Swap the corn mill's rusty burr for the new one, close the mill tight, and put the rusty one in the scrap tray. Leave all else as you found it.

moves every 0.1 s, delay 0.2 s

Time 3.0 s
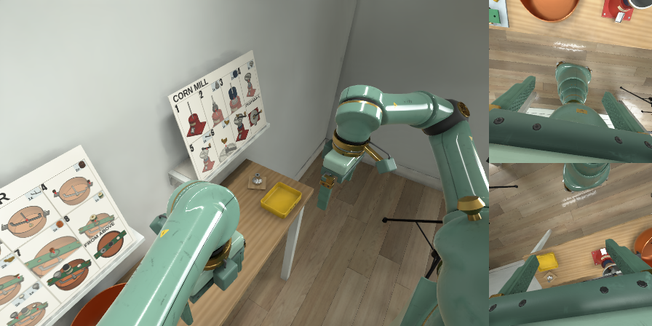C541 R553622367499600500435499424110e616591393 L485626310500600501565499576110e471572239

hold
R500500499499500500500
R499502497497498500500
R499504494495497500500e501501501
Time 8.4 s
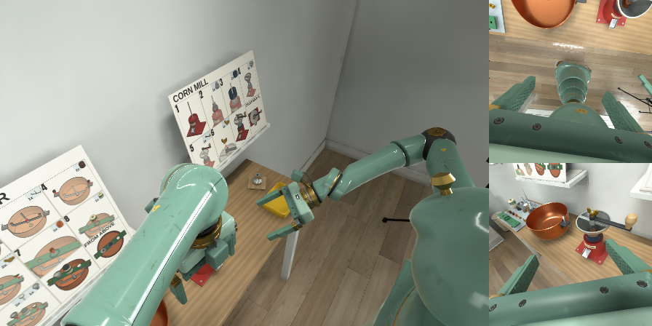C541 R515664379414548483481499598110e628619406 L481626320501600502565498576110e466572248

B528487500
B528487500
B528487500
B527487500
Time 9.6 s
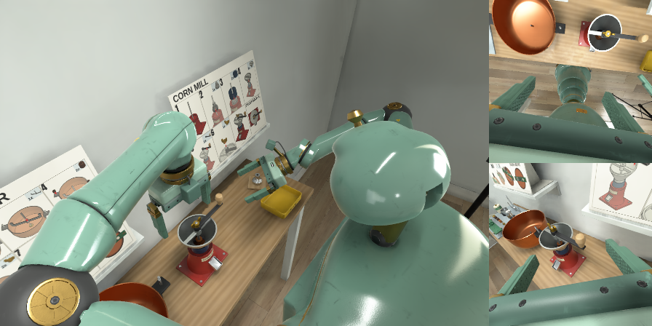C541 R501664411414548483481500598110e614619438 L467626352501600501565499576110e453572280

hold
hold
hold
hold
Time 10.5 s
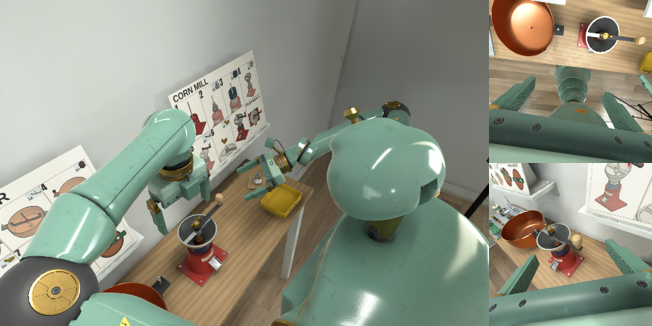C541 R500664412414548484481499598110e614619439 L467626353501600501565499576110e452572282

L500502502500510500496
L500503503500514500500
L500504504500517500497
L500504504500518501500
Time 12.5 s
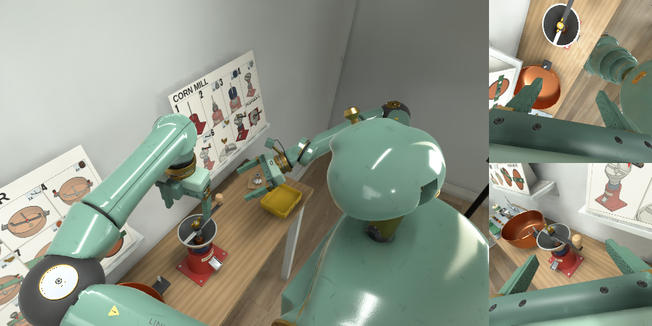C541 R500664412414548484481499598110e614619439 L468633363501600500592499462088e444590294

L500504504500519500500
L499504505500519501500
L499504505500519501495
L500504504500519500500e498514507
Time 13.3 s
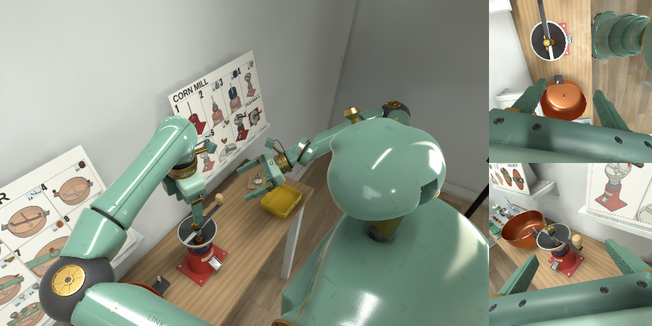C541 R500664412414548484481499598110e614619439 L469637366501600499556499417078e443600299

L500504504500518500500
L500505504500519500500
L500505504500519500496
L500506504500519500500
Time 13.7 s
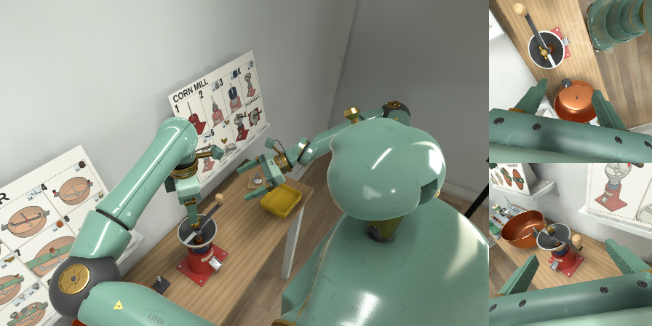C541 R500664412414548484481499598110e614619439 L469639368501600499530498405073e442604302

L500507505501519500500
L500508505501519500500
L499508505500519500497
L499508505500518500507e502507506
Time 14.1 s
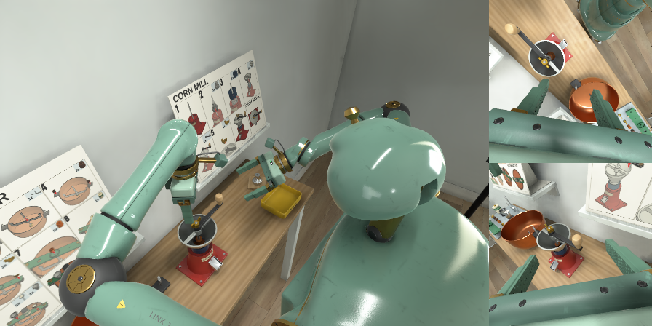C541 R500664412414548484481499598110e614619439 L469642369501600499500499400069e443610305

L500509506500518501500e501503503
L500509506500519501500
L500509506500519500496
L500509505500519500500e502509504
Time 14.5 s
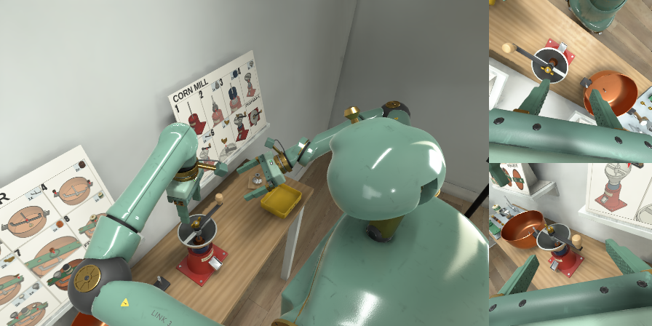C541 R500664412414548484481499598110e614619439 L469646371500600499472499404066e443613307

L499509505501519500500
L499509505501519500500
L500510505500519500497
L500509505500519500507e502505504
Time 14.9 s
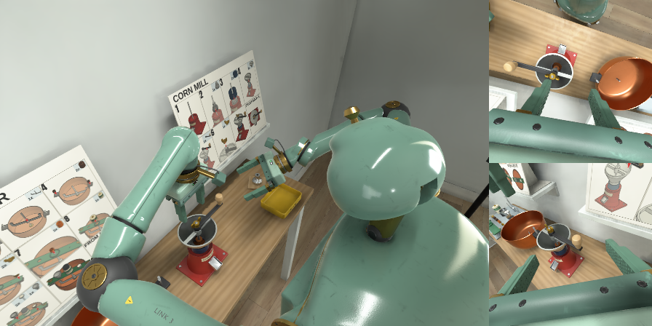C541 R500664412414548484481499598110e614618439 L468650374500600499445499416062e444618309

L499508505500519500500
L499507505500519500500
L500509505500519500496e503510504
L499510505500519500500
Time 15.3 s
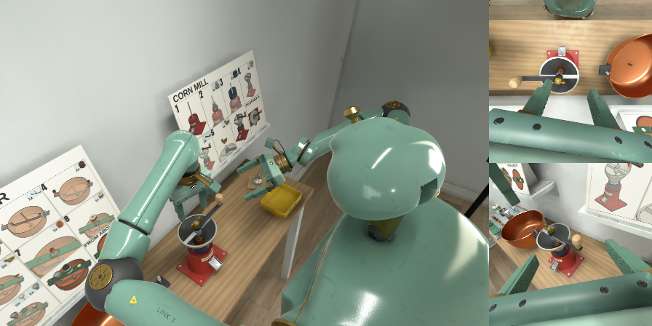C541 R500664412414548484481499598110e614619439 L468654375500600498424499436059e445622311

L499509505501519500495e503509504
L500509505501518500500
L500509505500518500500
L499509506500519500500e504510505
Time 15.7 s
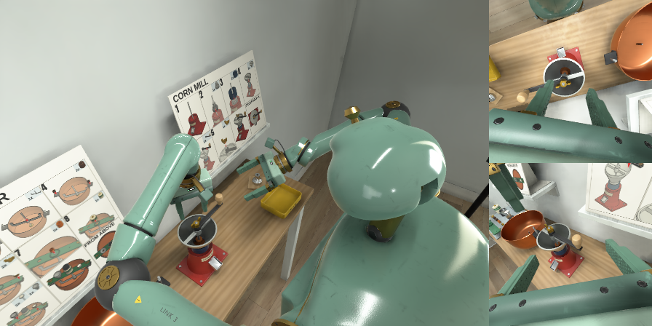C541 R500664412414548484481499598110e614619439 L467658378500600499408499461054e447626313

L499509506501519500496
L500509505500519500500
L500509505500519501500e504507504
L500509506501519501500
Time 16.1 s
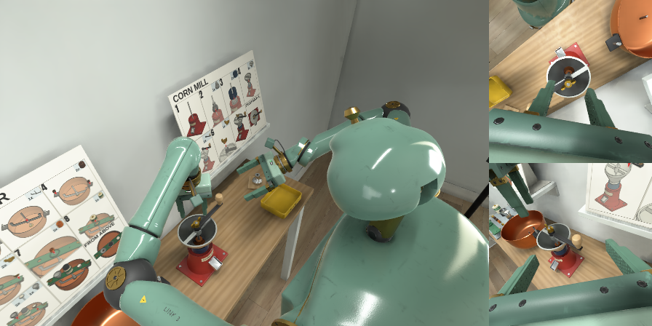C541 R500664412414548484481500598110e614619439 L466662380499600499401499488050e449631315

L500509506500519500497e503504503
L500509505500519500507
L499509505500519500500
L499509505500519500500
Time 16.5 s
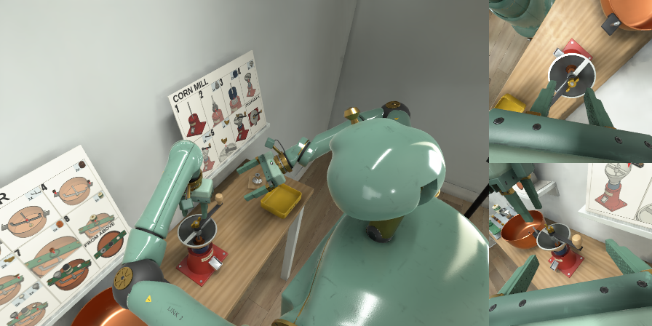C541 R500664412414548484481499598110e614619439 L465667382499600499402499518047e450634317

L499509505501518500497
L500508504501515500507
L500506503500511500500
L500503502500508500500
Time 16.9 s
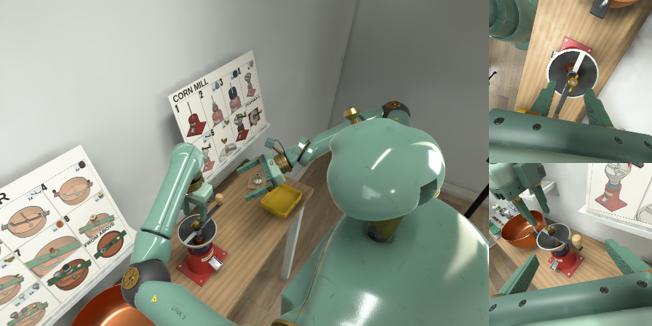C541 R500664412414548484481499598110e614619439 L464671385499600500411499545044e453639319

L500502501500505500500
hold
hold
hold
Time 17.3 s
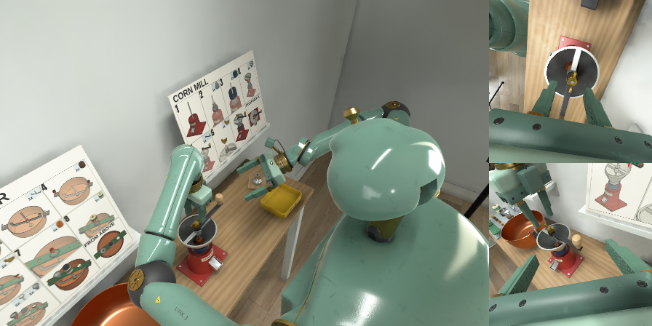C541 R500664412414548484481499598110e614619439 L464673386499600500417499556044e455642320

L500501500
L500503500500500500503
L500505500
L500507500501500500492
L501509500
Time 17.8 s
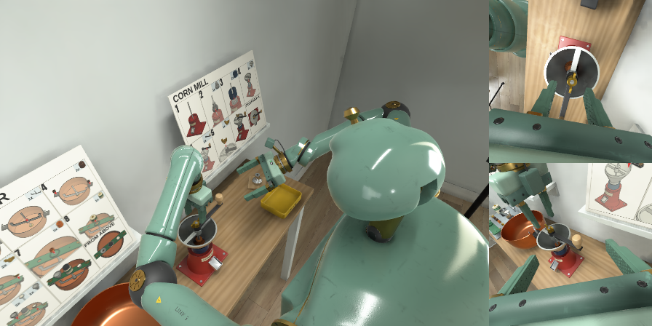C541 R500664412414548484481499598110e614619439 L464674386499600500417499556047e455642320

L501512500500500501489
L500513500
L500513500500500500491
L500511500
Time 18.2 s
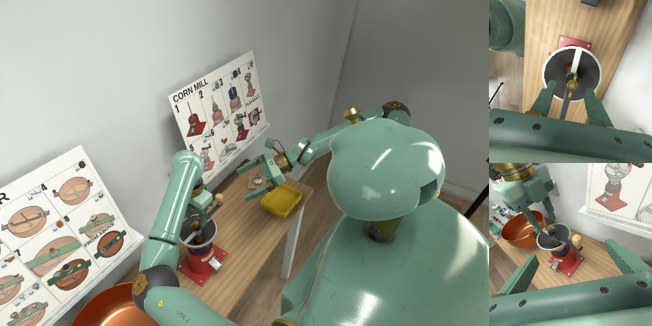C541 R500664412414548484481499598110e614619439 L464678386499600500417499556044e456646320

L500508500
L501505500
L501502500
hold
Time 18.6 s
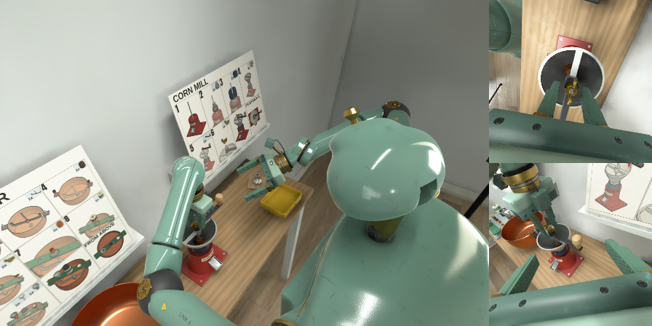C541 R500664412414548484481499598110e614619439 L464683387499600500417499556035e458649319

L500500499500500500503
hold
L500500500500500500497
hold
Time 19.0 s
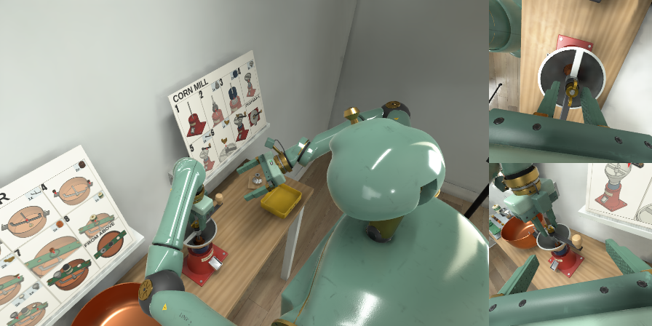C541 R500664412414548484481499598110e614619439 L464683387499600500417499556037e458650319

hold
L500499499
hold
hold
L499500500500500500492
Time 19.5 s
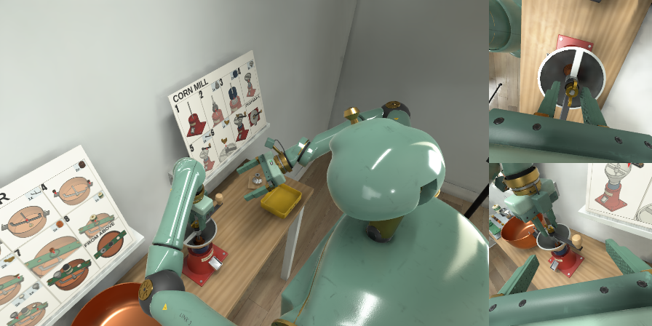C541 R500664412414548484481499598110e614619439 L464684387499600500417499556034e458650319

L498500501500500500466
hold
hold
hold
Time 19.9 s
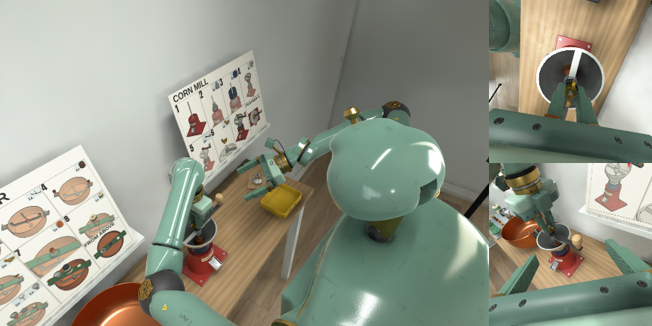C541 R500664412414548484481499598110e614619439 L463684387499600500417499556017e458650319

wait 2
L500500500500494500500
L500500500500488500500
L500500500500480500500
L500500500500474500500
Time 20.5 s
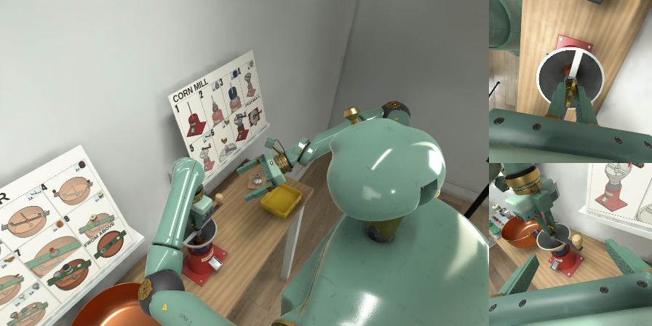C541 R500664412414548484481499598110e614619439 L463684387499600500414499552017e458650319

L500500500501467500500
L499500500501461500500
L499500500500459500500e497494499
L499500501500459500500
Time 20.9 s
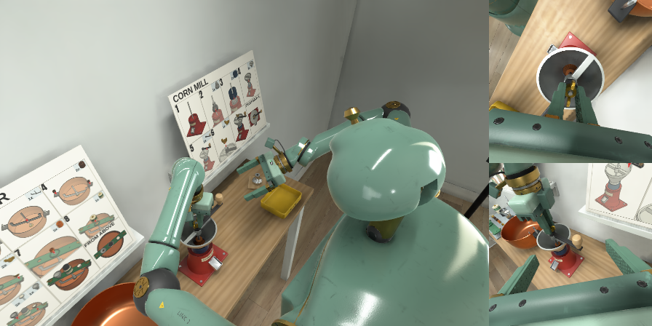C541 R500664412414548484481499598110e614619439 L464684387499600500401499511017e456647319

L499500501501459500500
L499500501501458500500
L499499500500458500500
L499499500500461500500
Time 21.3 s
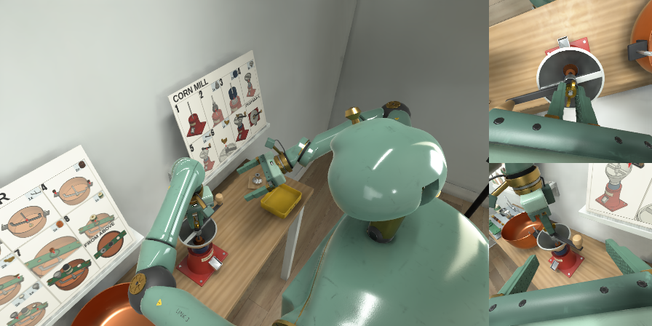C541 R500664412414548484481499598110e614619439 L465683387499600499413499450017e455644318

L499499500501476500500
hold
hold
L499499501501491500500
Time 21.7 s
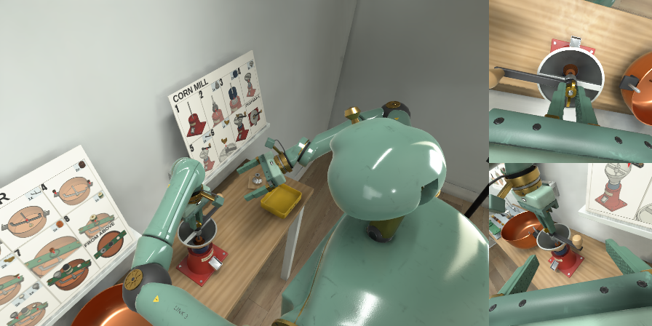C541 R500664412414548484481499598110e614619439 L466683388500600499443499418017e453640318

L499499501501480500500
L499499501501466500500
L499499501501454500500
L499499500501448500500
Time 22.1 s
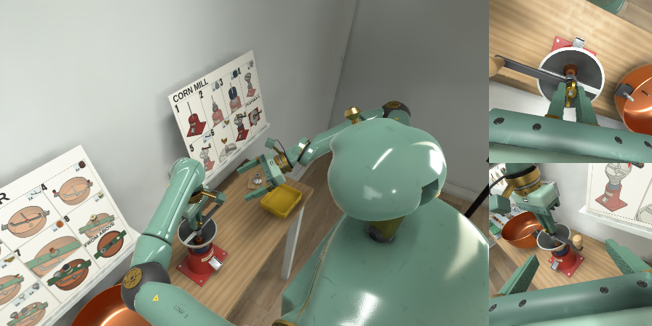C541 R500664412414548484481499598110e614619439 L466683388500600499462499407017e453639318

L499499500501447500500e497492499
L499499501501448500500
L499499501501448500500
L499500501501447500500
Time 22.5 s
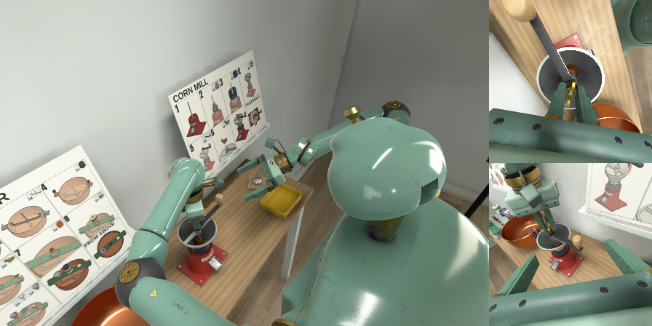C541 R500664412414548484481499598110e614619439 L466683390501600499538499407017e451635317

L499499501501447500500
L499499501501447500500
L499499501501447501500
L499499501501448501500
